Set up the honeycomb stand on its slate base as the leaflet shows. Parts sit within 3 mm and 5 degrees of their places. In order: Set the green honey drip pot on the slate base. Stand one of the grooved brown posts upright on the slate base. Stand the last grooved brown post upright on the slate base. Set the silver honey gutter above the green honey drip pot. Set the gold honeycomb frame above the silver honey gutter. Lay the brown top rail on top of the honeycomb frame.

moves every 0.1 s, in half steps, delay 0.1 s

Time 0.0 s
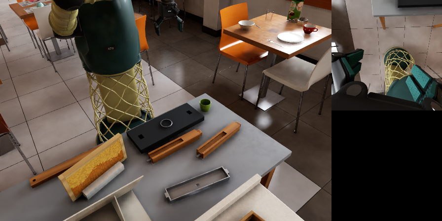C540 R496625562500600500404500472112e408553482

hold
B504500506
B514500520
B525501537
R506504495 B534502551
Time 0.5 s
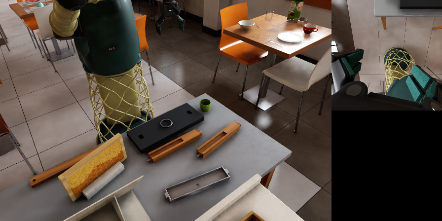C540 R499625563500600500405500468112e412553479

R504502500 B539502557
B538502555
B533502549
B525501535
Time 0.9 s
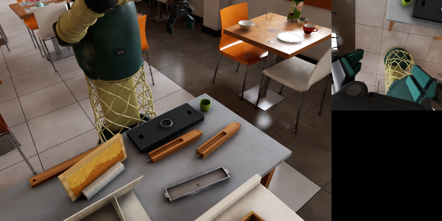C540 R513625565500600500412500452112e440553469

B513500516
hold
R494496503
hold
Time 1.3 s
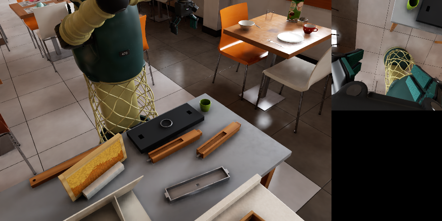C540 R516625566500600500415500448112e451553466

hold
hold
hold
hold
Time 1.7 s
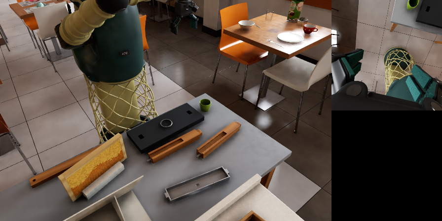C540 R516625566500600500415500448112e451553465

hold
R508502479
R515504456
R523508431500496500500
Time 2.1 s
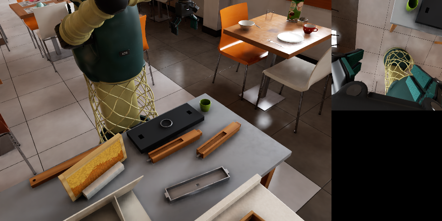C540 R518625563500600500415500448112e451554465

R529512412500490500500
R532518402500486500500
R530524398500482500494
R530530400500480500500
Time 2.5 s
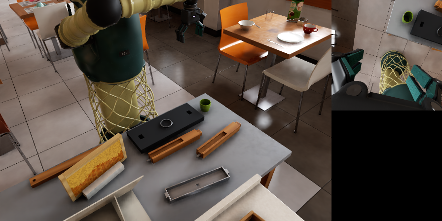C540 R524629543500600501419500441112e445561455

R534536402498478500488
R534542404498478498500
R533546408498480498492
R527550413498480498500
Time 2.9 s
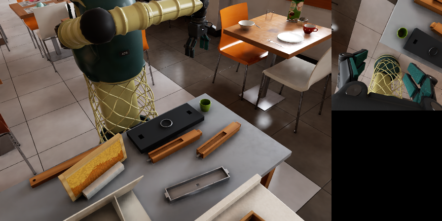C540 R532638519500600501431500427091e439574443

R524560419498478500493
R522572425500478500500
R519582432500480498492
R518588442498482498500
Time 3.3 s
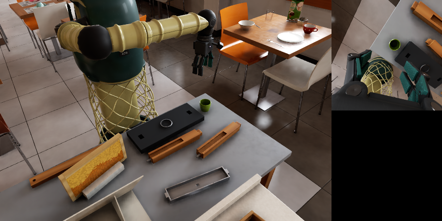C540 R537652504499600501443501418081e436583439

R515590454498482498496
R513590467498488498500
R508586477498494500500
R505570489
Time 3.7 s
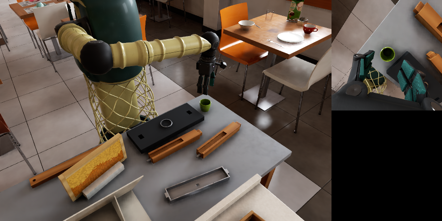C540 R540672494500600500452500412072e436594436

R502550498500500498500
R500532502
R498518502
R500508502
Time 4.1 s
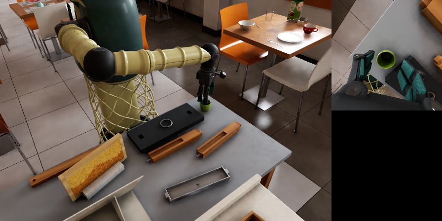C540 R540682493500600500452500412072e437601435

hold
R500500500
hold
R500502500
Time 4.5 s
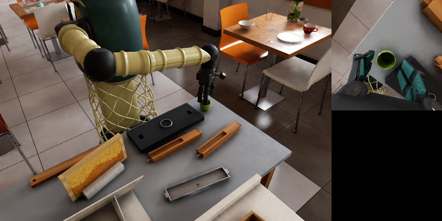C540 R540682493500600500452500412072e437601435

R500516502
R500532502
R500542504e508530501
R500544504
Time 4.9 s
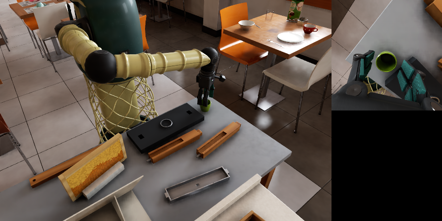C540 R540689494500600500452500412072e438605435

R500540502
R502530502
R502520502
R500516502
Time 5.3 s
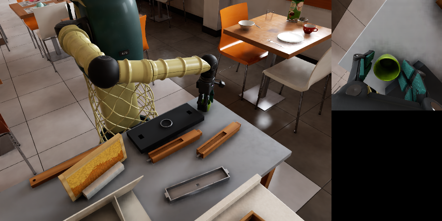C540 R540696494500600500452500412072e439609436

hold
hold
R500500500500500500463
hold
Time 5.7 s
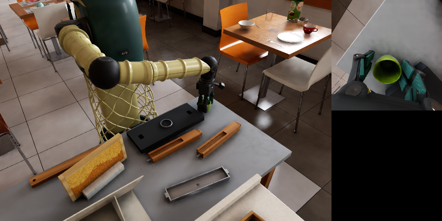C540 R540697494500600500452500412072e439610436

hold
hold
hold
hold
R498496502
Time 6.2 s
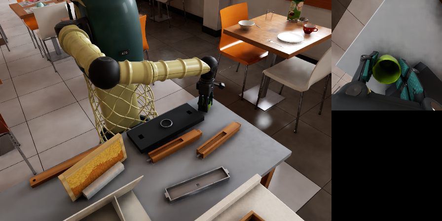C540 R540697494500600500452500412054e439610436

R498482502
R498464500
R498456500
R500458500
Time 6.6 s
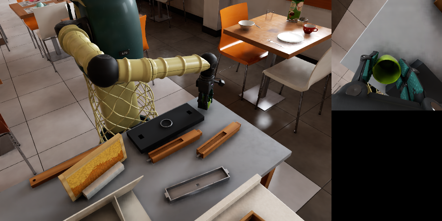C540 R540692494500600500452500412054e439607435

R502468500
R500482500
R500492500
hold
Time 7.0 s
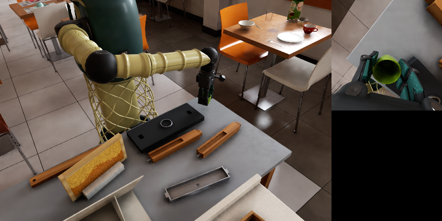C540 R540686494500600500452500412054e438603435

hold
hold
R496476496
R487454491500504500500
R470442479500518500500e460470482
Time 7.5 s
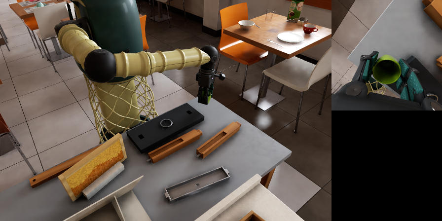C540 R539682493500600500452500412054e437602435

R450442467500532502500e441468474
R435450455500542502500e426466470
R427464451500550502500
R422480450500552502500
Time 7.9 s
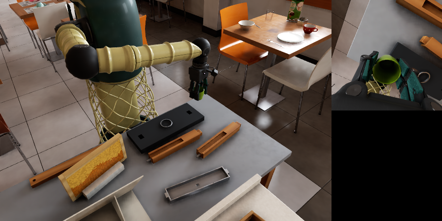C540 R528671485500600500431500428054e425595430

R422490446500552502500
R422498446500554500500
R422506448500554500500e409496475
R420516450500552502500e415510479
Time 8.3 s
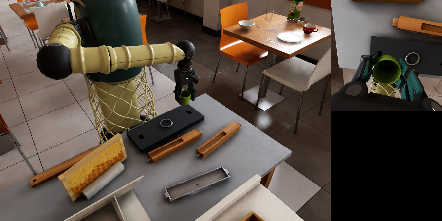C540 R511669474501600500408501461054e406590424

R425526452500550502500e418508483
R431538455500540502500e426514486
R442546462500526502500
R461546474500512500500
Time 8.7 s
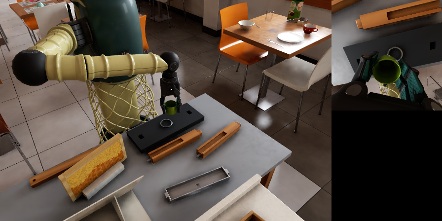C540 R495676463500600500400500494054e387593419

R478540484
R491526493
R498516498
R500508502
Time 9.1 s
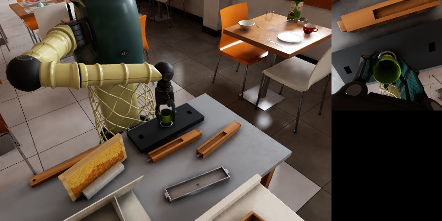C540 R490684460500600500400500497054e381597418

R500502502
hold
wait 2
R500504500
R498510502
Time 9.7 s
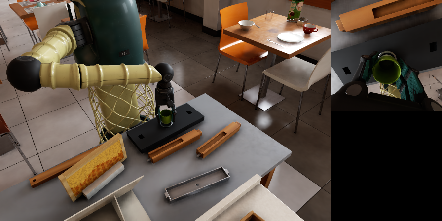C540 R490685460500600500400500497054e381597418

R498514502
R500514500
R500512500
R500510500
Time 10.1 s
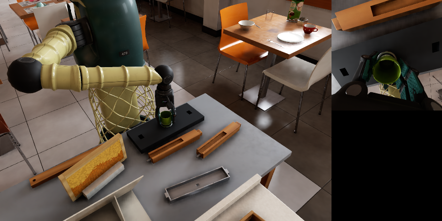C540 R490688460500600500400500497054e382599418

R500506500
hold
hold
R500500502500500500525
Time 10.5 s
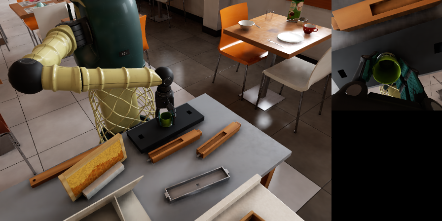C540 R490689460500600500400500497054e382599418

hold
hold
hold
R500496500
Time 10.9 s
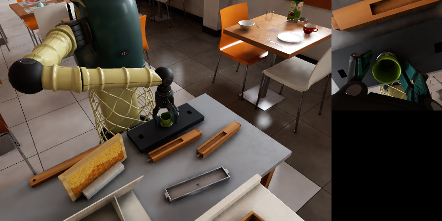C540 R490689460500600500400500497079e382599418

R500476500
R500454496500502500500
R498434482504512496500e468480501
R495428468509524489500
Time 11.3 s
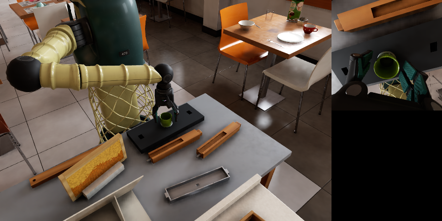C540 R490684460500600500400500498079e381596418

R489444453514536482500
R488466445520544480494
R490482441524548481500
R489488435524548481492
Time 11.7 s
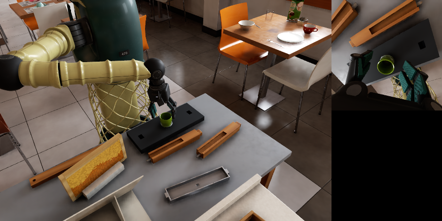C540 R488672450513599509403511524075e365596418

R489496433524546483500
R491502435528544483495
R493508436531544485500
R492516439531542487494
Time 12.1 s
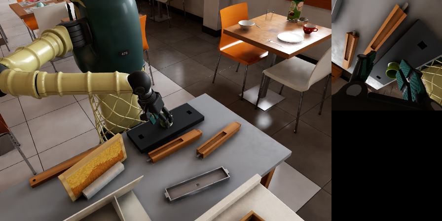C540 R486670436531593520420514558062e349603419

R492524441531540489500e454554507
R490534443529534491500e464556506
R491544455519522494500e476542503
R497544472508510495500e490522501
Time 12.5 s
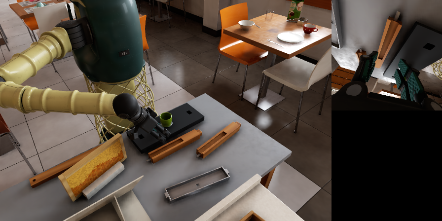C540 R484676422545584530442502581055e339614420

R499534488
R502516496500500500503
R500510502500500500503
R502504502498500500503
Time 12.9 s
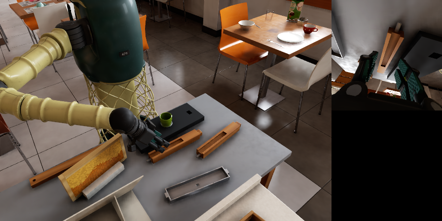C540 R483683418548582532445500584056e338618420

R500500500498500500496
hold
R500500502
hold
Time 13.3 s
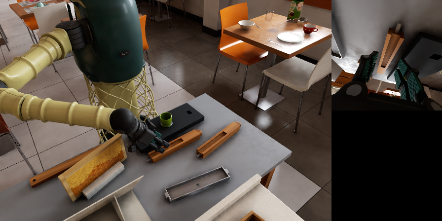C540 R483683418548582531446500584055e338618420

hold
hold
R500520502
R502542502
R502548502
